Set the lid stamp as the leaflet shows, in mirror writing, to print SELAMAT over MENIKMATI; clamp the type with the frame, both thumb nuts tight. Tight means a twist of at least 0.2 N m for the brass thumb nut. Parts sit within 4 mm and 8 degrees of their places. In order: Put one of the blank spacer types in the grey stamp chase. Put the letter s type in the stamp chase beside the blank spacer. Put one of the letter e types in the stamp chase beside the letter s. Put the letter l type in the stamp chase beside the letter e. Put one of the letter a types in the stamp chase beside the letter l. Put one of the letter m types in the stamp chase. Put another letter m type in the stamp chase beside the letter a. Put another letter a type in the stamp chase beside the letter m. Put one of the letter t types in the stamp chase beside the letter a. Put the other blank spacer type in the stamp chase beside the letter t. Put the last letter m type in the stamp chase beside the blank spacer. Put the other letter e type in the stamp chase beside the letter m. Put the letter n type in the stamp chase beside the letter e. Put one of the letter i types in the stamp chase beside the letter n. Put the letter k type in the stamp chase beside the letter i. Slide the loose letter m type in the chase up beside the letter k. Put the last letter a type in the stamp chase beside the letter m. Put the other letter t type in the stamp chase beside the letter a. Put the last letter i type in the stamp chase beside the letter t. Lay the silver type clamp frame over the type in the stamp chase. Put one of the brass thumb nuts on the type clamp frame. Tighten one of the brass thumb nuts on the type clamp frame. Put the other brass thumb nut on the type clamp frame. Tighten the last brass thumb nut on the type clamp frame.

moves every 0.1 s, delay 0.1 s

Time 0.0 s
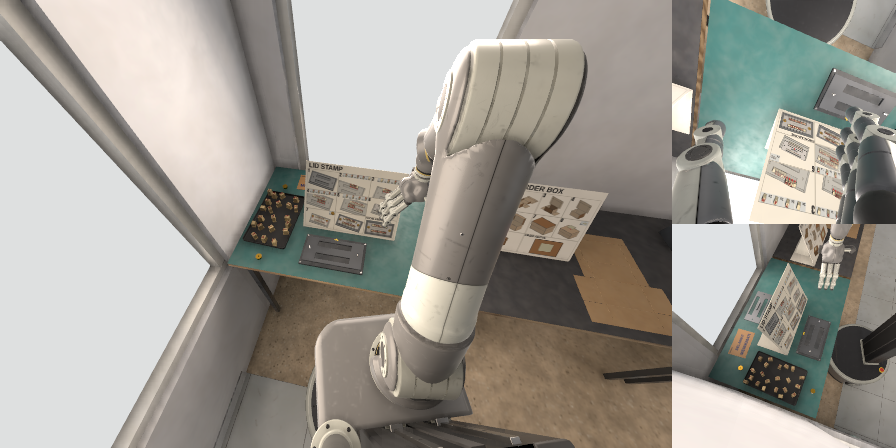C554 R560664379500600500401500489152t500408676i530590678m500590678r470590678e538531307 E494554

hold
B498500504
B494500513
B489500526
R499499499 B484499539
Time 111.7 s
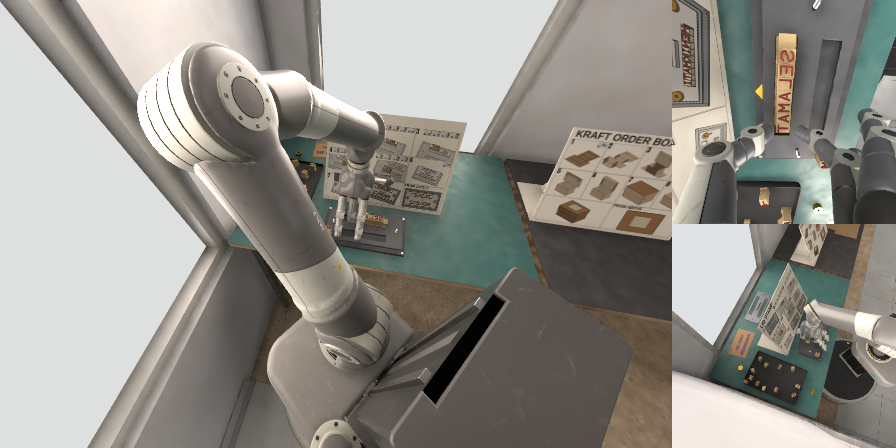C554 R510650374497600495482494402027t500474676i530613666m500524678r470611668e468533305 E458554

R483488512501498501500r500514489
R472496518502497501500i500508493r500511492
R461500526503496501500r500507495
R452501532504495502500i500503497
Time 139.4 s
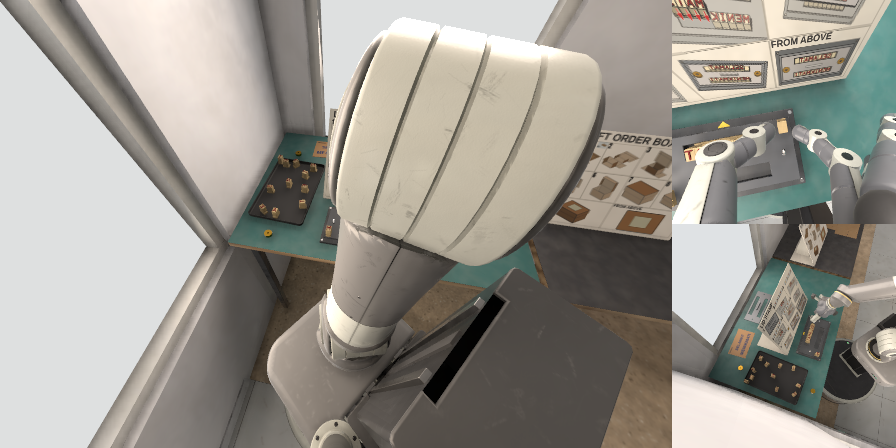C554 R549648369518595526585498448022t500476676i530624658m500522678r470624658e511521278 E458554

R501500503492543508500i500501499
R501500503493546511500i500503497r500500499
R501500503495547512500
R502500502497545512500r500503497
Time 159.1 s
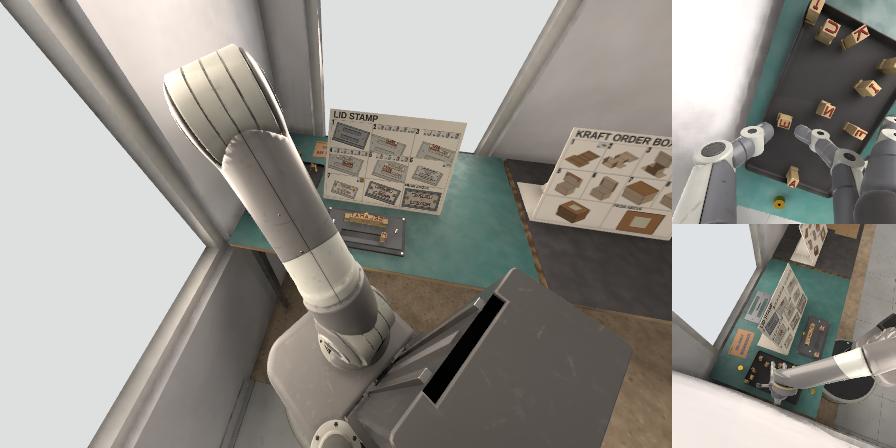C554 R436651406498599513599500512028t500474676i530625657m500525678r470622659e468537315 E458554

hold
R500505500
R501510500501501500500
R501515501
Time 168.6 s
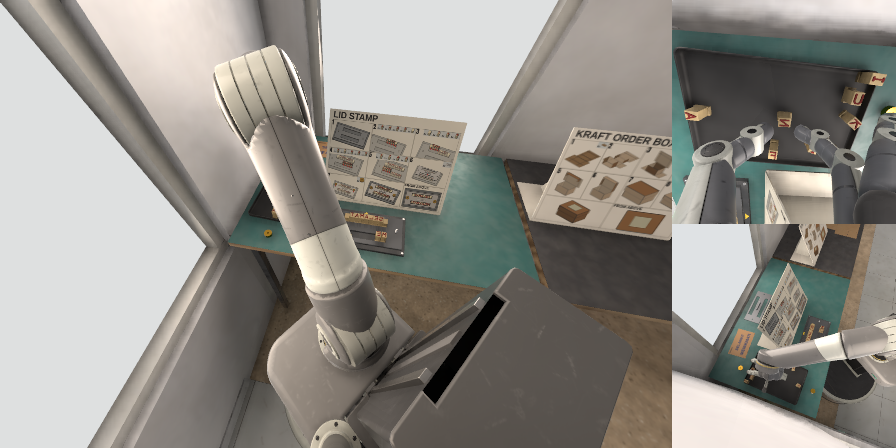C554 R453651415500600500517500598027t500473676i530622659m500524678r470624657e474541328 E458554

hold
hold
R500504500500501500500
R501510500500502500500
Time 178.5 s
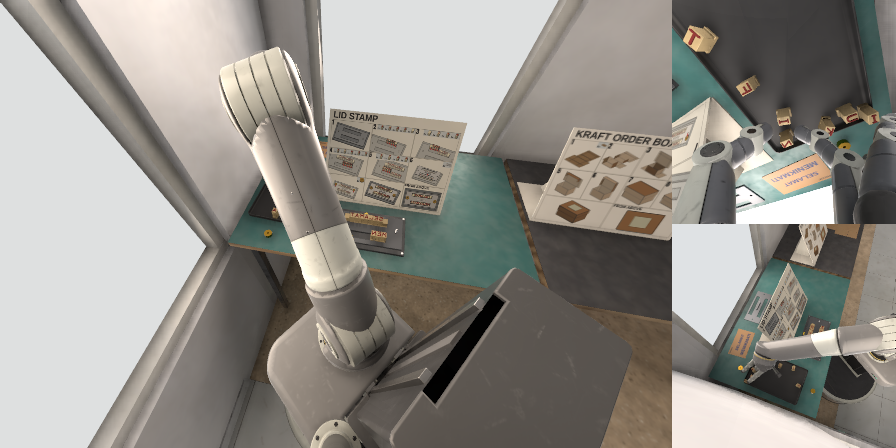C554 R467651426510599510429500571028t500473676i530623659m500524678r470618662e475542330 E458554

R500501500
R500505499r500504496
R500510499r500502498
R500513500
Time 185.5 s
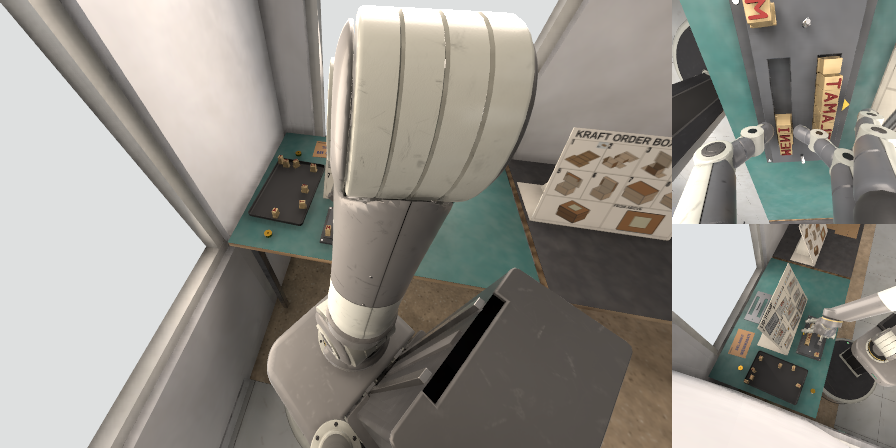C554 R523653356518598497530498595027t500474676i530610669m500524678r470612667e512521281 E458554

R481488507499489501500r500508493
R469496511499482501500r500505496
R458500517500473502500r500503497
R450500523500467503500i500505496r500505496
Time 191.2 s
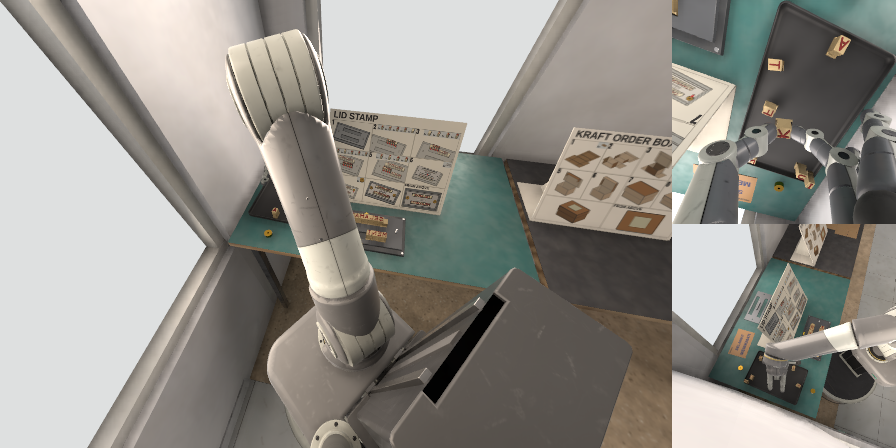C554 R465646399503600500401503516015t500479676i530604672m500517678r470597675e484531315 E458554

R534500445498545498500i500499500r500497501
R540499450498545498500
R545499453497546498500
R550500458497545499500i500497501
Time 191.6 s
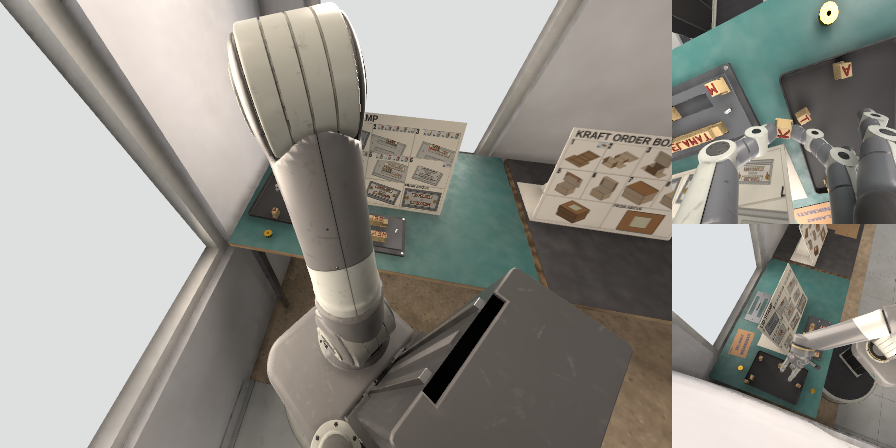C554 R480646379504600497429505570015t500479676i530603673m500517678r470594676e495523298 E458554

R553500463497543499500
R555499468497540499500i500495502
R555499473497537499500i500495502
R548500480498531499500
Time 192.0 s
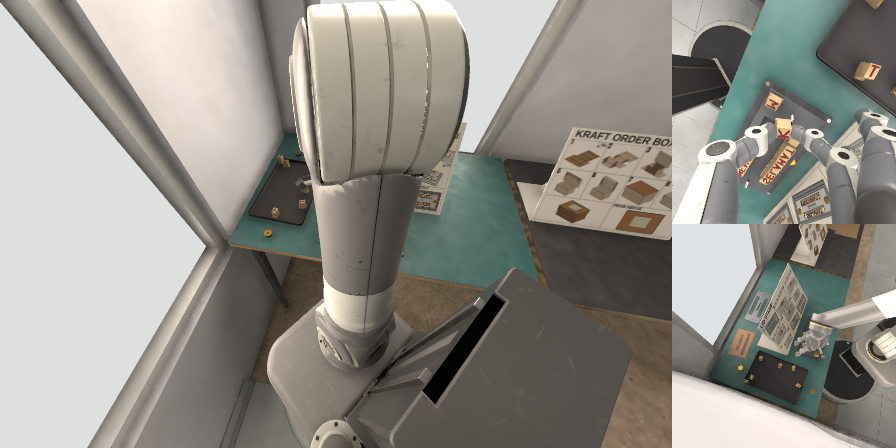C554 R503647363500600492485508599015t500479676i530598675m500517678r470594676e508521286 E458554

R538503487498524498500
R525509493498515498500
R515516497499507499500
R507516499500503499500
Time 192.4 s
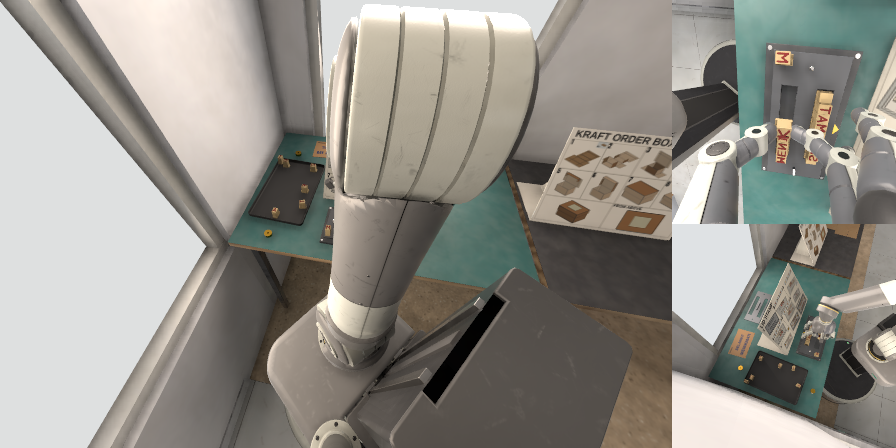C554 R517650357498599490517510598015t500479676i530596676m500517678r470594676e509521287 E458554

R502513500
R500507500
hold
hold
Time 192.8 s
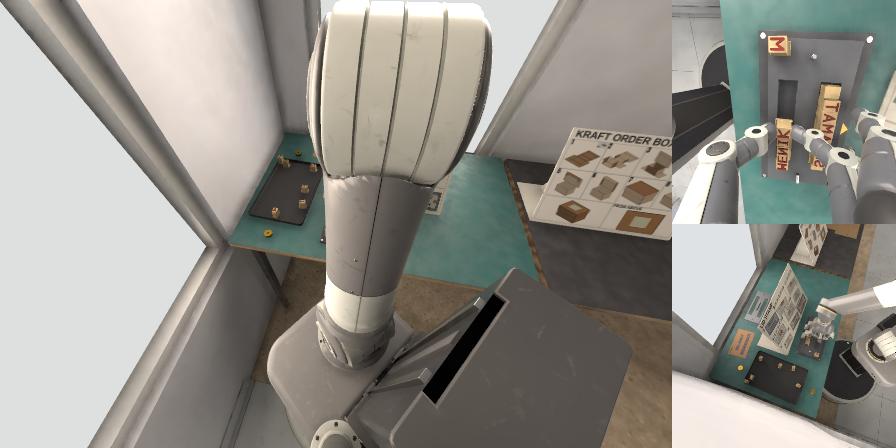C554 R518654357498600490518510598015t500479676i530596676m500517678r470594676e507521289 E458554

hold
hold
R500500501500495499500
R500501502500491499500
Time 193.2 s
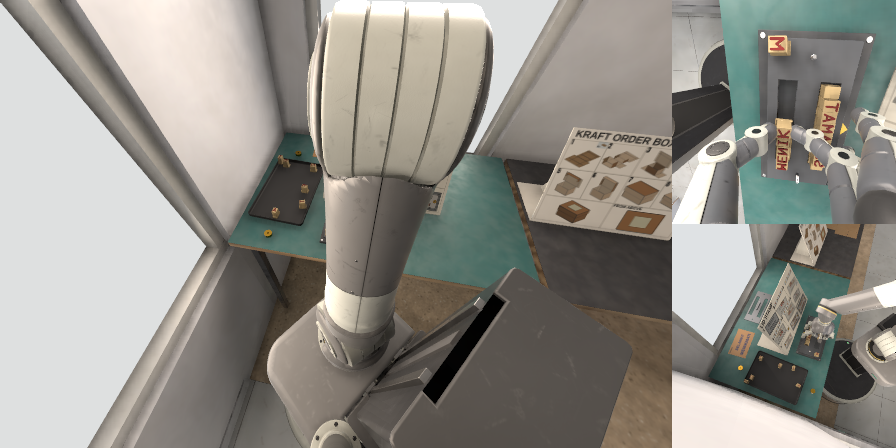C554 R518654357499600490515510598015t500479676i530596676m500517678r470594676e507521290 E458554

R500502501500494499500
R501502500
R501503500
R501504501501500500500
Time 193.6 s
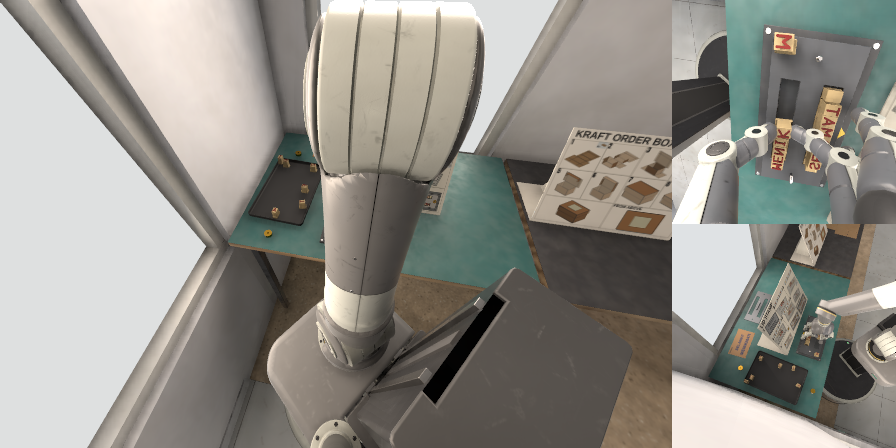C554 R518655358501600490510510599015t500479676i530596676m500517678r470594676e506522291 E458554

R501504500503500500500
R502503497506500499500
R503503497508500498500
R503503497507500499500
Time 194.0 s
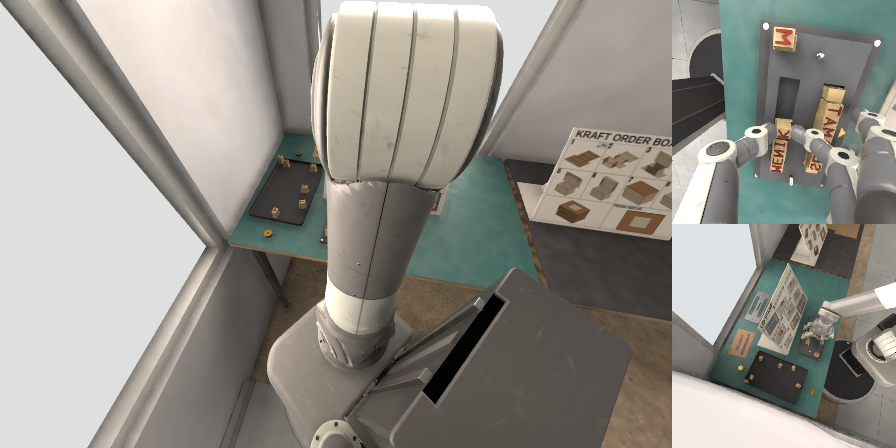C554 R519657357502600499510500599015t500479676i530596676m500517678r470594676e509521286 E458554

R502502498505500499500
R502501499
R501500499501500500500
hold
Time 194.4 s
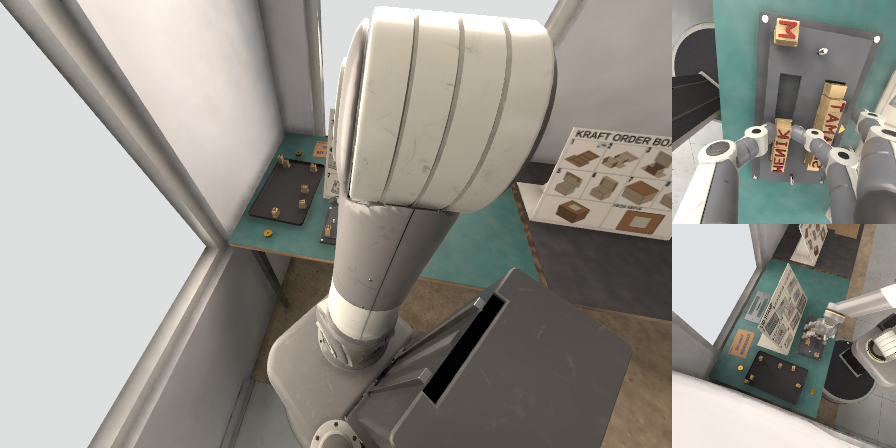C554 R520658356503600503510497599015t500479676i530596676m500517678r470594676e512521283 E458554

hold
Rt500505499m500493498
R500501501t500499500m500499500
R500500500t500498500m500501500
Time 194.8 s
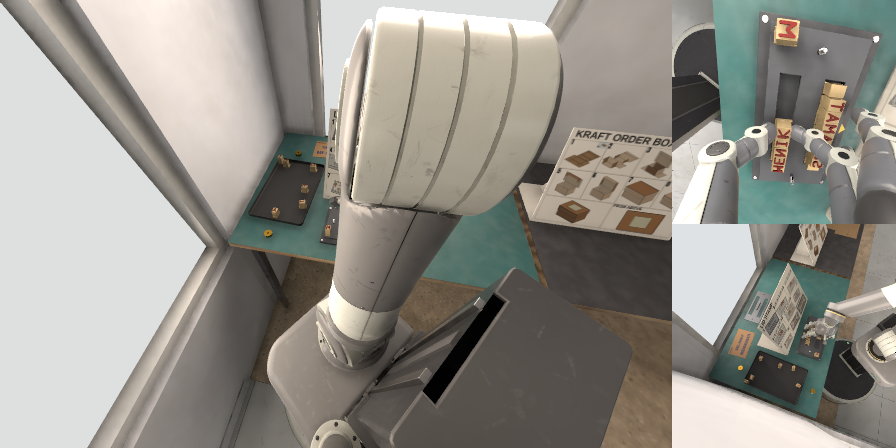C554 R520658356502600503510497599016t500479676i530596676m500518678r470594676e511521283 E458554

R500499500t500497500m500503500
R500499500t500497500m500504500
R500497500t500496500i500508496m500505500r500509496
R500491500t500497500i500518490r500519490
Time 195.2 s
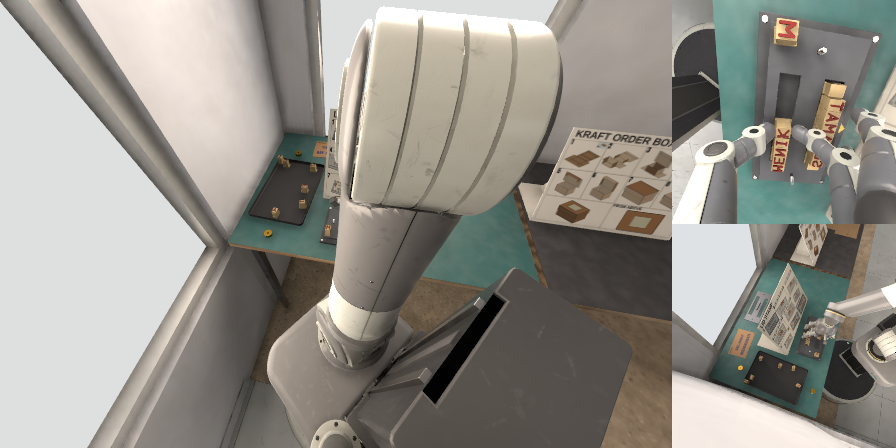C554 R520657356502600503510497599023t500475676i530597675m500522678r470596676e512521282 E458554

R500484500i500520488r500520489
R499481500i500518488r500516489
R496482500i500512491r500512490
R486489501499501500500i500508493r500509492
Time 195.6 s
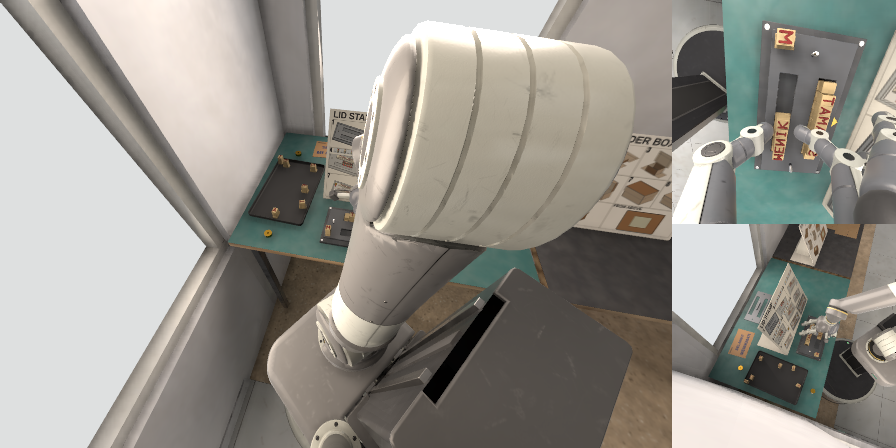C554 R519649356502600503510497599027t500473676i530620661m500524679r470617663e516521275 E458554

R475496502499502501500i500505496r500507494
R462500503498503501500r500504497
R454500503498504502500
R456501502499504502500
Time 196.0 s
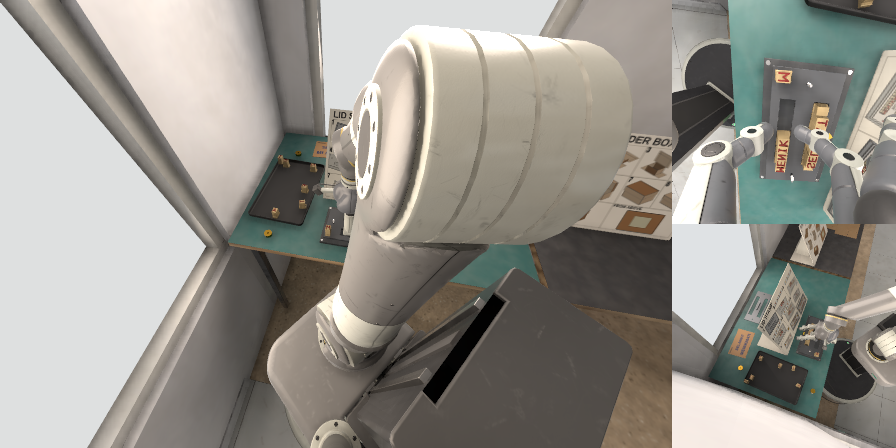C554 R504648357501600501515499599027t500473676i530625657m500524679r470625657e514521278 E458554

R463501501499503502500
R476500501
R487500501499501501500
R495500501
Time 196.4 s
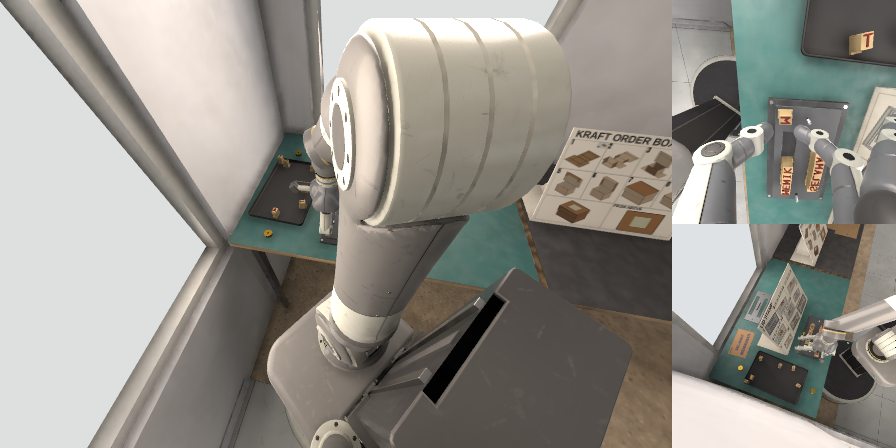C554 R492649358500600499518501598027t500473676i530625657m500524679r470625657e511521281 E458554

hold
hold
hold
hold
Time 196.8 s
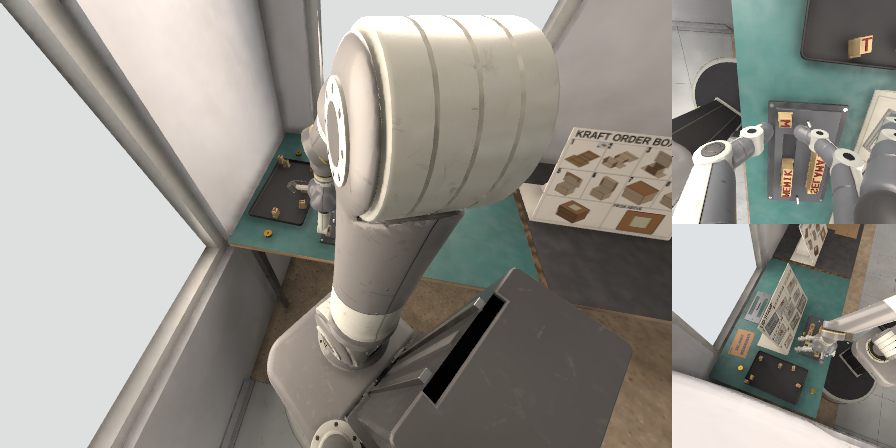C554 R492649358500600499518501598027t500473676i530625657m500524679r470625657e510521281 E458554

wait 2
R500505500501498500500
R500509501501497500500
R500512501
R501513500500499500500
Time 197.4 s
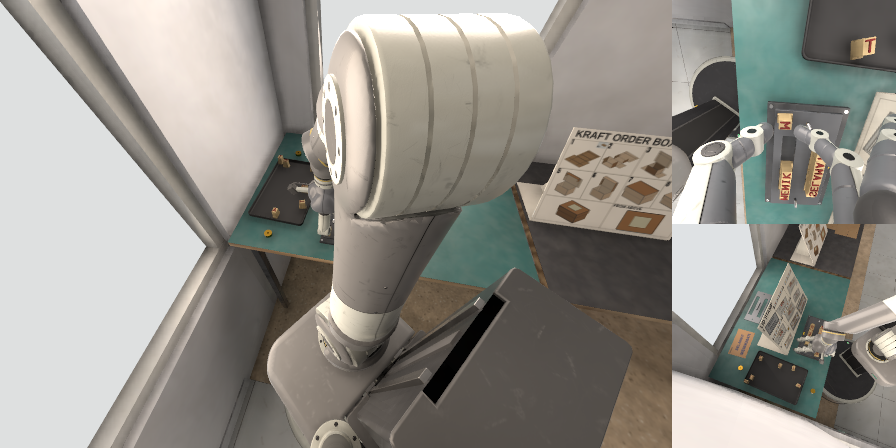C554 R492651358500600500516500599027t500473676i530625657m500524679r470625657e509521283 E458554

R501510500
R500507500
hold
hold
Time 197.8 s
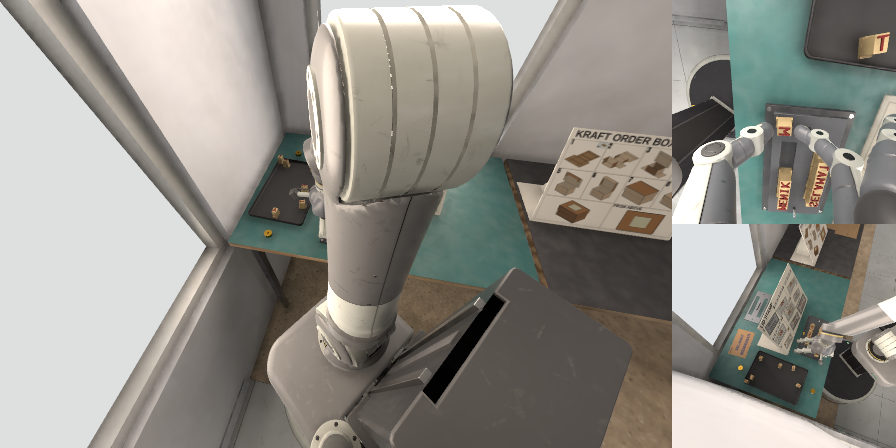C554 R492655358500600500515500599027t500473676i530625657m500524679r470625657e507521286 E458554

hold
hold
R500501500t500505500m500495500
Rm500494500
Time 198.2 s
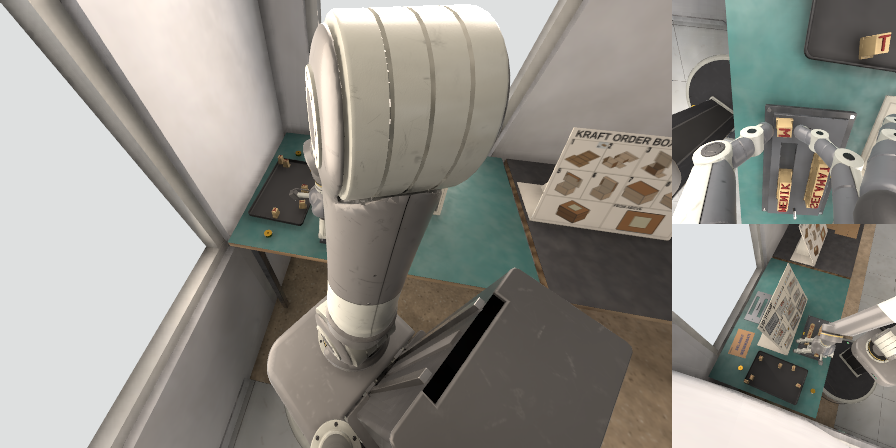C554 R492656358500600500515500599026t500474676i530625657m500523679r470625657e507521286 E458554

Rt500505500m500494500
R500499500t500505500m500494500
Rt500502500m500497500
R500498500t500503498m500493497r500499501
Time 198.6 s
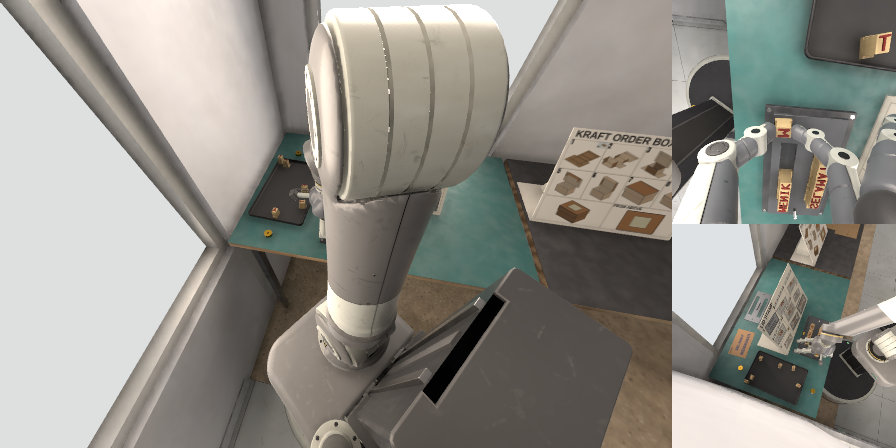C554 R492655358500600500515500599017t500478676i530625657m500519679r470625657e507521286 E458554

R500491500t500507497i500496504m500488494r500493506
R501484500t500510496i500491507m500484493
R505481500i500491507m500486494r500492506
R511481500499500500500i500492506r500492506
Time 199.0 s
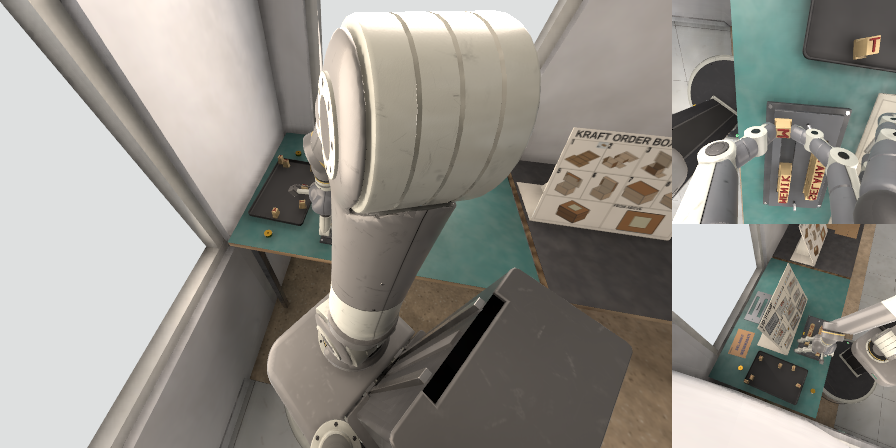C554 R494648358500600500515500599015t500479675i530616664m500517678r470616664e511521281 E458554

R524488500497501500500i500492506r500492506
R536497500495502500500i500492505r500492505
R540501500494502501500i500492505r500492505
R537503500495502501500i500492505r500492505
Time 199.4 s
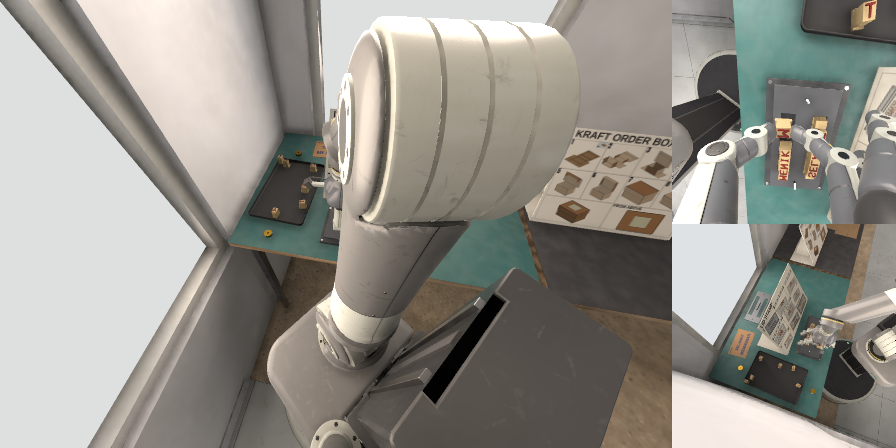C554 R506647358498600494517506598015t500479675i530608670m500517678r470608669e511521281 E458554

R526510499497501500500i500492505r500492505
R515516500498501499500i500492504r500492505
R506517500
R501514500
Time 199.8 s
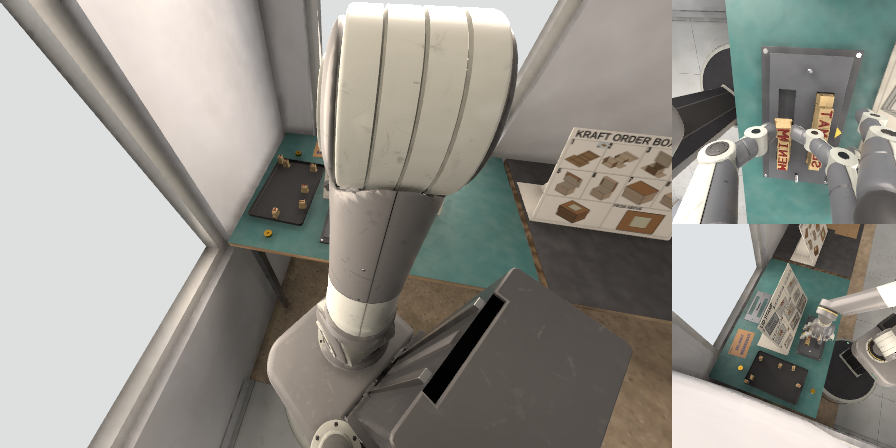C554 R514652358498600491519510598015t500479675i530598675m500517678r470599675e508521288 E458554

R500508500i500496501r500499500
R500502500
hold
Rr500498500
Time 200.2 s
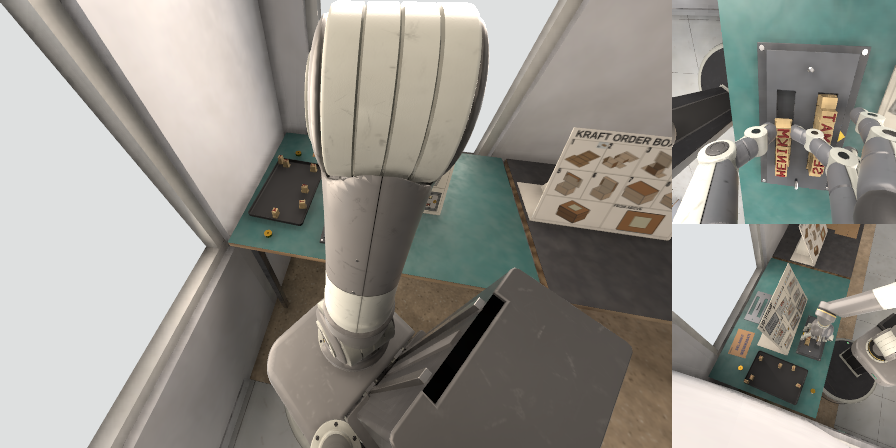C554 R514654358498600491519509598015t500479675i530594676m500517678r470598675e507521290 E458554

hold
Rr500497501
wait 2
R500502501500499500500
R500504501499498499500
R500504502
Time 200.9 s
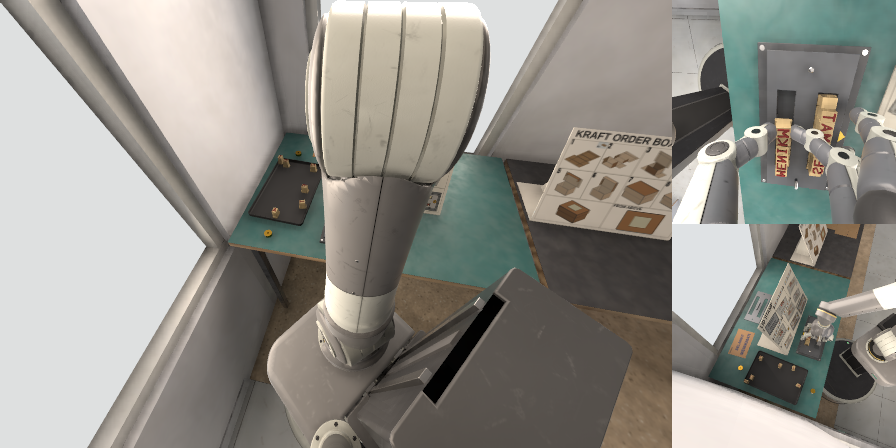C554 R514655358499600491518509598015t500479675i530594676m500517678r470594676e506522291 E458554

R500503501501500499500
R502503499504500499500
R502504497506500499500
R502503497507500499500
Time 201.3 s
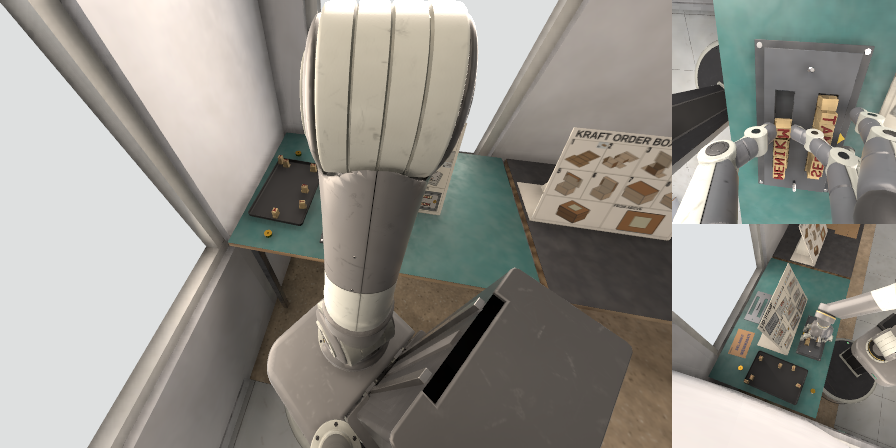C554 R515657358500600495517505598015t500479675i530594676m500517678r470594676e507521289 E458554

R502502497507500499500
R502501498505500499500
R502501499
hold
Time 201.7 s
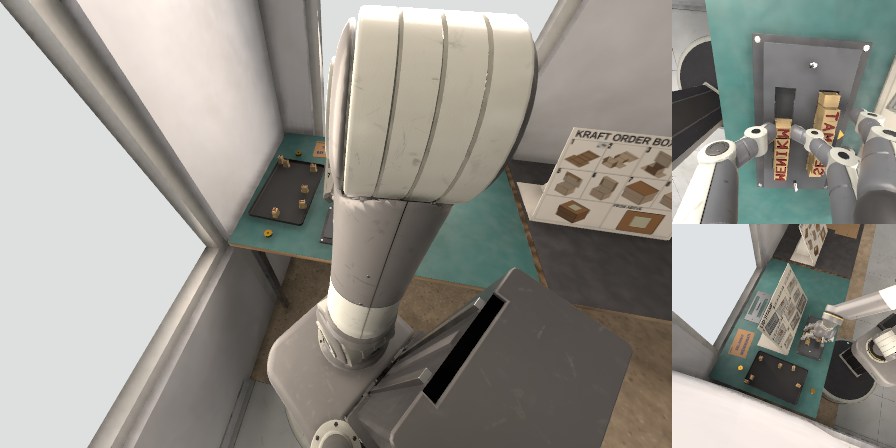C554 R516658357502600502517498598015t500479675i530594676m500517678r470594676e510521284 E458554

hold
hold
Rt500505499m500493498
R500501500t500499500m500499500
Rt500498500m500501500
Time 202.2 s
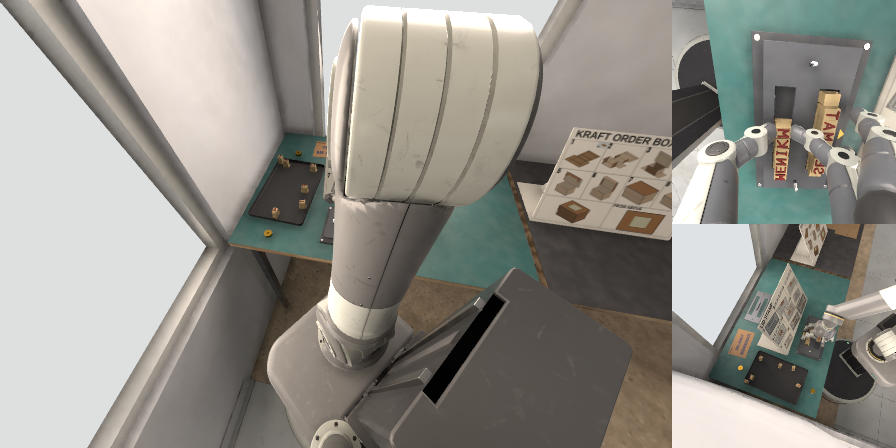C554 R516658357502600502517498598016t500478676i530594676m500518678r470594676e510521284 E458554

R500499499t500497500m500503500
Rt500496500m500504500
R500497500i500502499m500505500r500502499
R500491501t500498500i500511495r500511494
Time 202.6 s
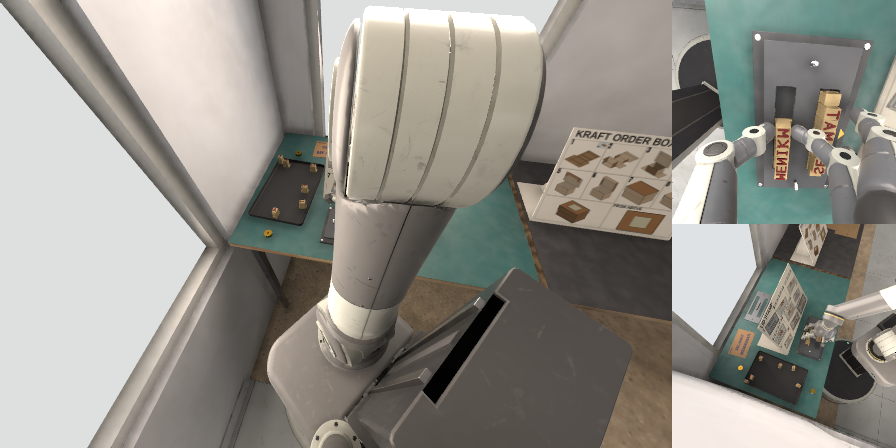C554 R516657357502600502517498598024t500475676i530594676m500522678r470594676e511521283 E458554

R500485501i500520489m500503500r500520489
R497481501r500520488
R492481502i500515490r500517488
R481488506500501500500i500511492r500512491
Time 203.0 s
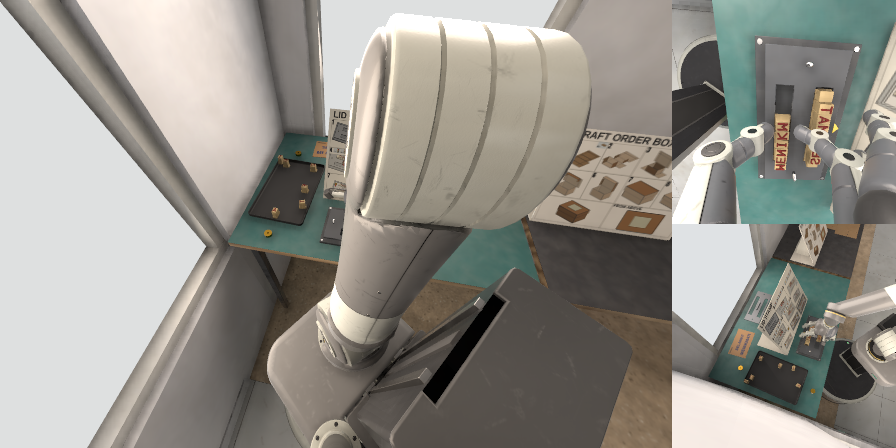C554 R515651357502600502517497598027t500474676i530612666m500524678r470614665e514521277 E458554

R470496510i500510493
R458500514499501500500r500505496
R448500517499501501500i500504497
R443500518499502501500
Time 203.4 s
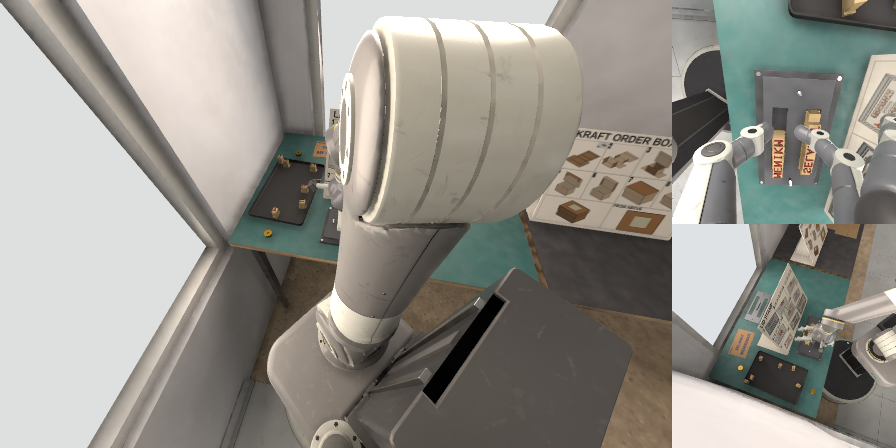C554 R500648362502600502519498598027t500474676i530624658m500524678r470624658e508521284 E458554

R441500518
R440500518500501502500
R440500519500502502500
R441500519
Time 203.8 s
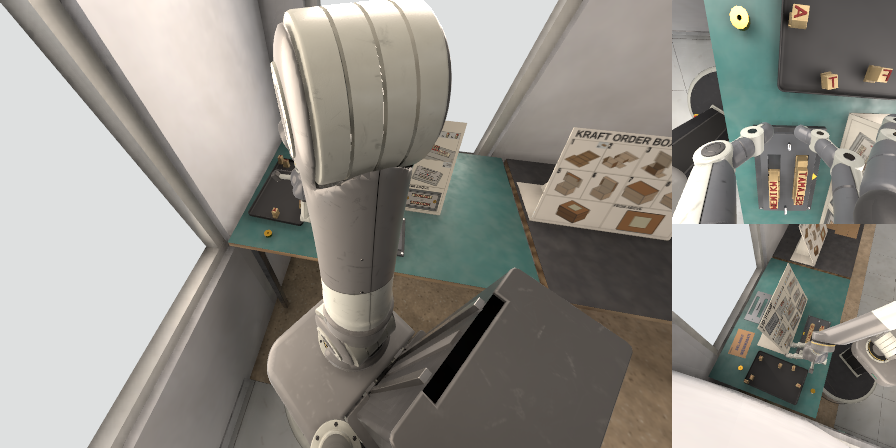C554 R474648370501600501521499598027t500474676i530624658m500524678r470625657e496523295 E458554

R444501518500501501500e468509519
R453502515500501502500
R464503511500501502500
R478504508
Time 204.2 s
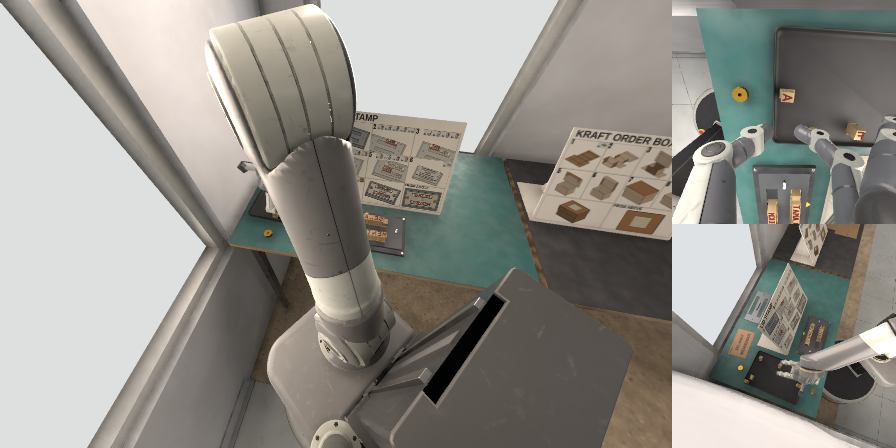C554 R451649377501600500523500597027t500474676i530624658m500524678r470625657e484527303 E458554

R488506505
R495504502
R499501500
hold
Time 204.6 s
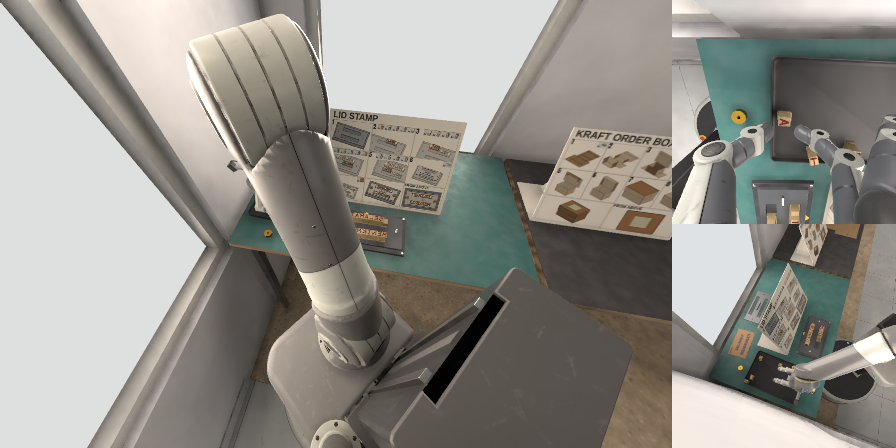C554 R446651379500600500524500597027t500474676i530624658m500524678r470625657e482528304 E458554

hold
hold
R500505500500501500500
R500510500
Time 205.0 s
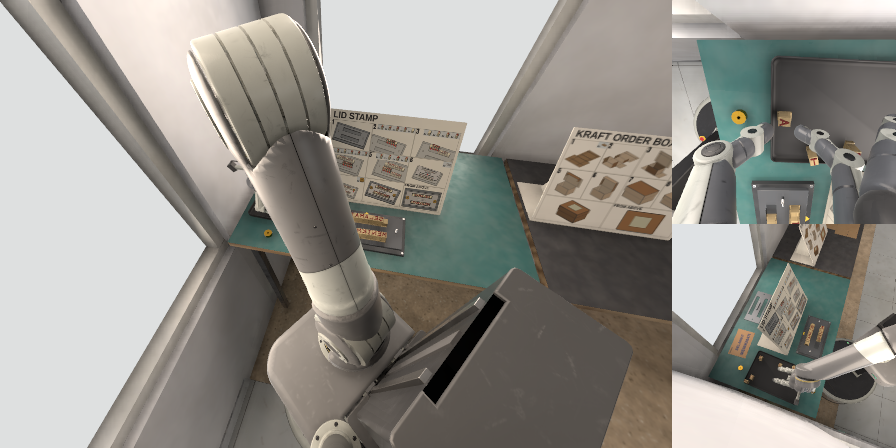C554 R446652379500600500524500597027t500474676i530624658m500524678r470625657e481528305 E458554

R500514500
R501515500
R500512500501501500500
R500508500
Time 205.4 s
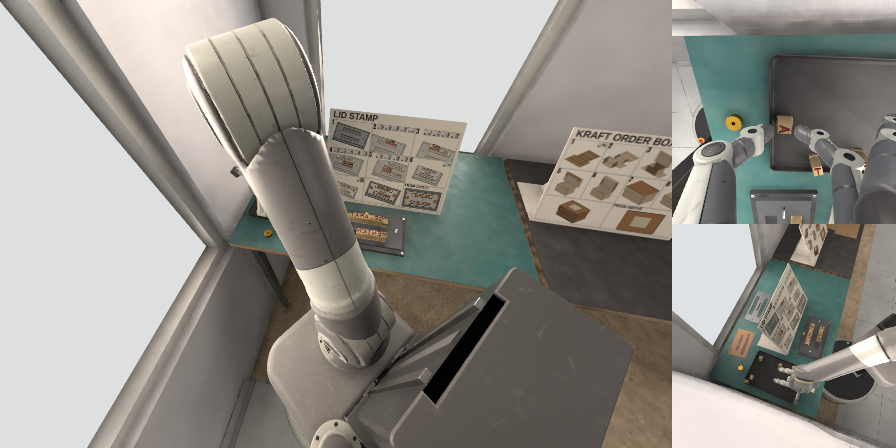C554 R446658379500600500525500597027t500474676i530624658m500524678r470625657e479529307 E458554

R500504500500500500500
hold
R500500500
hold
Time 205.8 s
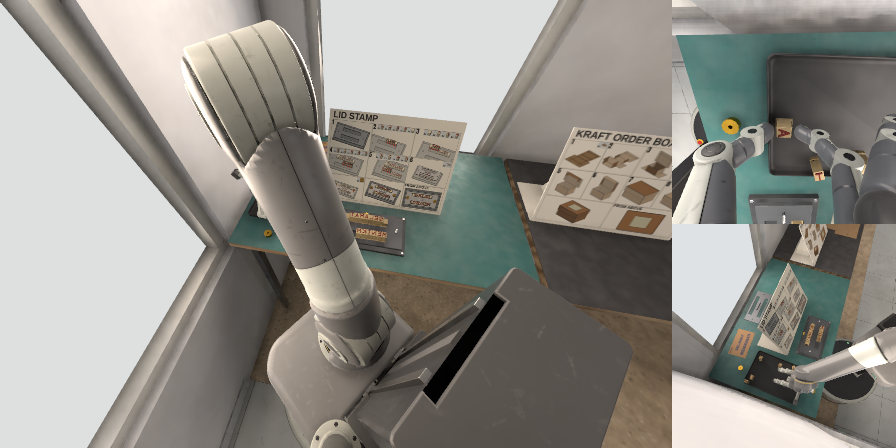C554 R446659379500600500525500597027t500474676i530624658m500524678r470625657e478530307 E458554

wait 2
Rt500505500m500494500
R500501500
Rt500505500
R501500500t500505500m500494500
